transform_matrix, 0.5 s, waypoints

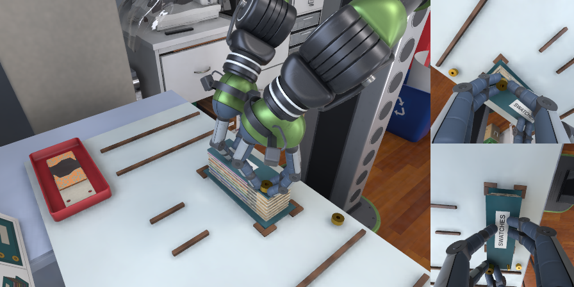R 462 117 94, 0 0 -100, -98 -18 0, 15, tips 0 -17 144, 12 16 146, -12 16 146. L 481 221 97, 1 0 -100, 64 -77 0, 9, tips 0 16 144, 12 -10 146, -12 -10 146. Base. Camera 748 465 446, -46 -66 -60, -81 59 -3
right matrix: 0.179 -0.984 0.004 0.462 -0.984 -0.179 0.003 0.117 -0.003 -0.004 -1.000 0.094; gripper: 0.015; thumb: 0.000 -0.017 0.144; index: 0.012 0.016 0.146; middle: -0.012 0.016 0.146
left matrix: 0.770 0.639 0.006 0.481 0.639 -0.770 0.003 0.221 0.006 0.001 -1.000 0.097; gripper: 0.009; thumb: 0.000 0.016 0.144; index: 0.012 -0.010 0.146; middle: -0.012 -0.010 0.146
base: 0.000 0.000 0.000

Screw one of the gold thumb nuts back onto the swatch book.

right matrix: 0.179 -0.984 0.003 0.461 -0.984 -0.179 0.001 0.116 0.000 -0.003 -1.000 0.091; gripper: 0.018; index: 0.012 0.017 0.146; middle: -0.012 0.017 0.146
left matrix: 0.936 0.352 0.006 0.480 0.352 -0.936 0.001 0.221 0.006 0.001 -1.000 0.097; gripper: 0.000; thumb: 0.000 -0.004 0.134; index: 0.012 0.004 0.139; middle: -0.012 0.007 0.138
